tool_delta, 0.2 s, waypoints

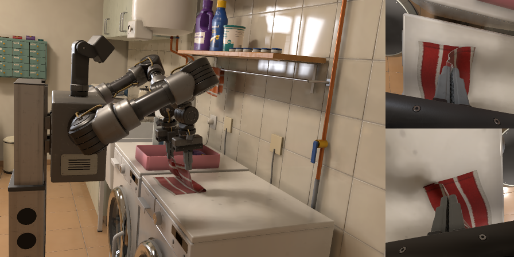R 17 415 1427, 11 99 5, -93 12 -35, 2. L -62 418 1582, 11 99 4, 93 -12 35, 3. Base. Camera 1375, 2 18 98, 100 -8 0

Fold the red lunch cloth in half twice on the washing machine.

R500482489502500500498 L502522489498500500503 B500500500
